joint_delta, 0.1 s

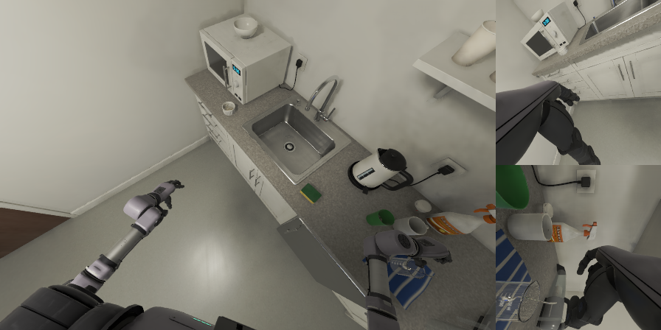R joints -2 28 76 -47 -75 44, 364 -651 191, -43 -71 -55, 73 -64 25, 24, tips 15 19 109, 23 74 109, 5 44 74, -11 40 66, -27 38 59. L joints -32 36 107 20 -36 17, 320 432 74, 0 0 -100, -100 0 0, 96, tips 15 12 123, 26 -105 124, 5 -106 125, -16 -106 122, -40 -102 103. Torso joints 718. Base. Camera 219 18 899, 41 12 -90, 29 -96 0

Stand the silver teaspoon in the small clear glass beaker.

R507497537504470465499t500500500i500500500m500500500r500500500l500500500 B500500500
